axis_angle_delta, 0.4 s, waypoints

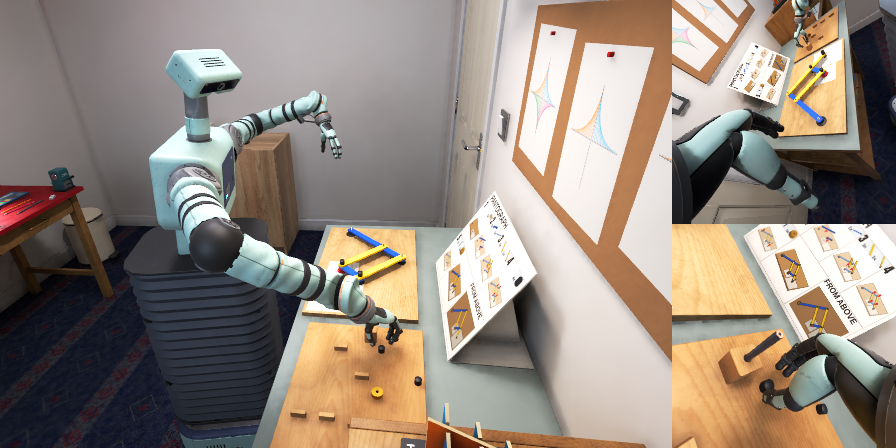R 481 -412 47, 0 0 -100, 98 21 0, 29, tips 12 18 105, 18 60 106, 3 60 105. L 420 368 273, 0 0 -100, -50 87 0, 81, tips 13 10 103, 18 -89 104, 3 -90 105. Base. Camera 348 -1105 734, 5 88 -46, 100 -8 -5

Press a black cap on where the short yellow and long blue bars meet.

right position: 0.0 -0.1 -0.6; gripper: 2.9; thumb: 0.0 0.0 0.0; index: 0.0 0.0 0.0; middle: 0.0 0.0 0.0
left position: 0.0 0.0 0.0
base: 0.0 0.0 0.0
